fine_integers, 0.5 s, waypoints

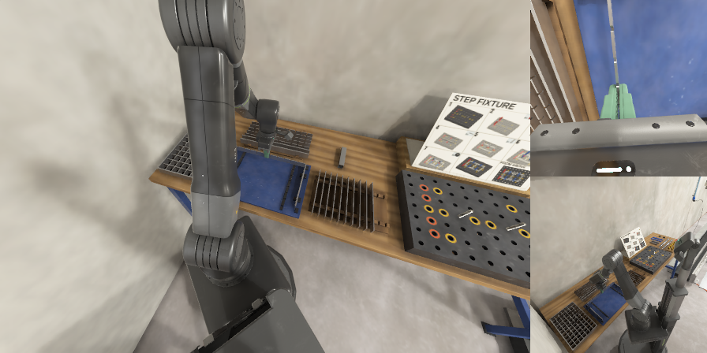R 358 -335 64, 2 1 -100, -65 76 0, 2. Base. Head -32 54. Camera -107 -40 659, 50 -30 -81, -52 -85 0
35774,-33498,6424,-10728,29271,66,238,0,0,0,-5510,9477

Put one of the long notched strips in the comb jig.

35382,-33030,5995,-10727,29279,79,43,10,5,0,-5518,9477
